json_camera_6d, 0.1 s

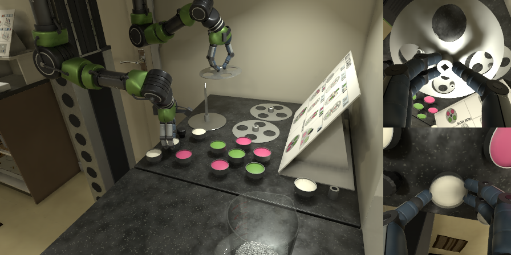R -71 45 886, 7 88 48, -13 48 -87, 44, tips 0 -30 145, 12 32 147, -12 30 147. L 118 -249 1033, 7 88 48, 94 -22 26, 13, tips 0 15 144, 12 -16 146, -12 -16 146. Base. Camera 1353, -7 -88 -48
{"right": {"position": [-0.071, 0.045, 0.886], "rotation": [0.988, 0.000, -0.154, -0.135, 0.482, -0.866], "gripper": 0.044, "thumb": [0.000, -0.030, 0.145], "index": [0.012, 0.032, 0.147], "middle": [-0.012, 0.030, 0.147]}, "left": {"position": [0.118, -0.249, 1.033], "rotation": [-0.333, -0.431, 0.839, 0.940, -0.219, 0.260], "gripper": 0.013, "thumb": [0.000, 0.015, 0.144], "index": [0.012, -0.016, 0.146], "middle": [-0.012, -0.016, 0.146]}, "base": [0.000, 0.000, 0.000]}

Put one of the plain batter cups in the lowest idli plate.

{"right": {"position": [-0.071, 0.045, 0.885], "rotation": [0.988, 0.000, -0.154, -0.135, 0.482, -0.866], "gripper": 0.029, "thumb": [0.000, -0.009, 0.138], "index": [0.012, 0.013, 0.142], "middle": [-0.012, 0.012, 0.142]}, "left": {"position": [0.080, -0.222, 0.995], "rotation": [-0.333, -0.430, 0.839, 0.941, -0.214, 0.264], "gripper": 0.000, "thumb": [0.000, -0.003, 0.136], "index": [0.012, 0.000, 0.140], "middle": [-0.012, 0.001, 0.139]}, "base": [0.000, 0.000, 0.000]}
